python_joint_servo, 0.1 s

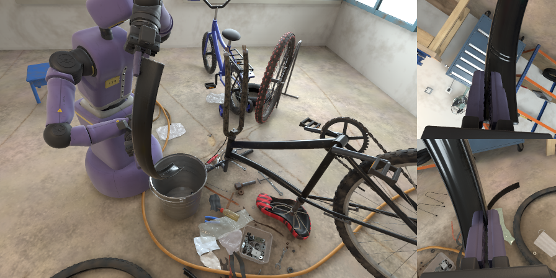R joints 77 44 -88 119 -20 -107 -70, 494 -198 595, 83 -53 -18, -55 -82 -15, 3. L joints 140 -12 -61 36 -91 74 31, 523 -159 905, 44 -63 -64, 50 76 -41, 5. Torso joints 7. Camera 941 -456 1158, -43 59 -68, 79 61 3
right.servo_j([1.351, 0.767, -1.542, 2.071, -0.358, -1.869, -1.221])
right.gripper.move(0.003)
left.servo_j([2.439, -0.212, -1.063, 0.631, -1.588, 1.291, 0.549])
left.gripper.move(0.005)
torso.move(0.007)

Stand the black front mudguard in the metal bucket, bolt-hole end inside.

right.servo_j([1.350, 0.767, -1.541, 2.072, -0.357, -1.869, -1.221])
right.gripper.move(0.024)
left.servo_j([2.438, -0.211, -1.063, 0.632, -1.588, 1.290, 0.548])
left.gripper.move(0.000)
